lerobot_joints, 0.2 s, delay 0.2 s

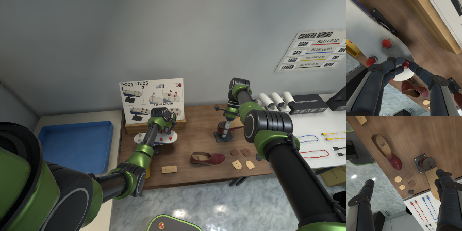R joints -9 62 12 6 -114 10, 672 -116 1089, 0 0 -100, 100 0 0, 126, tips 0 -75 146, 12 74 147, -12 74 147. L joints 1 16 73 21 -56 145, 620 199 965, -3 2 -100, 88 -47 -4, 8, tips 0 18 145, 12 -7 147, -12 -7 146. Torso joints 844. Base. Camera 107 21 1841, 58 17 -80, 28 -96 0
{"right_j1.pos": -9.0, "right_j2.pos": 62.0, "right_j3.pos": 12.3, "right_j4.pos": 6.3, "right_j5.pos": -113.9, "right_j6.pos": 9.5, "right_grip.pos": 100, "right_thumb_x.pos": 0.0, "right_thumb_y.pos": -74.9, "right_thumb_z.pos": 145.6, "right_index_x.pos": 11.5, "right_index_y.pos": 73.6, "right_index_z.pos": 146.7, "right_middle_x.pos": -11.5, "right_middle_y.pos": 73.6, "right_middle_z.pos": 146.7, "left_j1.pos": 0.7, "left_j2.pos": 16.0, "left_j3.pos": 73.1, "left_j4.pos": 20.6, "left_j5.pos": -56.3, "left_j6.pos": 144.7, "left_grip.pos": 7, "left_thumb_x.pos": 0.0, "left_thumb_y.pos": 18.1, "left_thumb_z.pos": 145.4, "left_index_x.pos": 11.5, "left_index_y.pos": -7.2, "left_index_z.pos": 146.6, "left_middle_x.pos": -11.5, "left_middle_y.pos": -7.3, "left_middle_z.pos": 146.4, "t1.pos": 843.6, "forward.pos": 0.0, "left.pos": 0.0, "turn_left.pos": 0.0}

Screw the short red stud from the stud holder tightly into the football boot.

{"right_j1.pos": -9.0, "right_j2.pos": 62.1, "right_j3.pos": 12.3, "right_j4.pos": 6.3, "right_j5.pos": -113.8, "right_j6.pos": 9.5, "right_grip.pos": 100, "right_thumb_x.pos": 0.0, "right_thumb_y.pos": -74.8, "right_thumb_z.pos": 145.6, "right_index_x.pos": 11.5, "right_index_y.pos": 73.6, "right_index_z.pos": 146.8, "right_middle_x.pos": -11.5, "right_middle_y.pos": 73.6, "right_middle_z.pos": 146.8, "left_j1.pos": 3.8, "left_j2.pos": 26.2, "left_j3.pos": 58.1, "left_j4.pos": 36.8, "left_j5.pos": -85.4, "left_j6.pos": 86.0, "left_grip.pos": 0, "left_thumb_x.pos": 0.0, "left_thumb_y.pos": 4.6, "left_thumb_z.pos": 139.9, "left_index_x.pos": 11.5, "left_index_y.pos": 1.1, "left_index_z.pos": 142.0, "left_middle_x.pos": -11.5, "left_middle_y.pos": 1.2, "left_middle_z.pos": 141.9, "t1.pos": 843.6, "forward.pos": -0.1, "left.pos": -0.2, "turn_left.pos": 0.0}
